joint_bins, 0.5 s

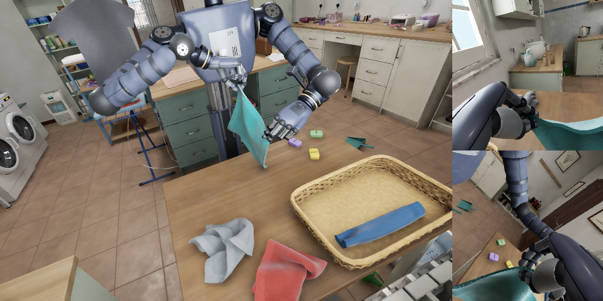R joints 59 54 -51 139 90 -59 -14, 342 -51 315, 15 26 -95, -2 97 26, 0, tips 16 40 124, 25 56 125, 7 55 125, -10 43 56, -22 42 51. L joints 44 19 -40 87 85 -65 -12, 530 -41 211, -28 -50 -82, -55 79 -29, 0, tips 17 -40 125, 26 -50 126, 6 -46 123, -10 -43 56, -22 -42 51. Torso joints 817. Base. Camera 1017 -300 584, -78 19 -59, 34 93 -15

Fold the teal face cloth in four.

126 118 117 135 96 125 144 0 128 128 128 128 128 128 128 128 128 128 128 128 128 128 128 155 127 122 122 127 107 92 0 128 128 128 128 128 128 128 128 128 128 128 128 128 128 128 128 128 128 128
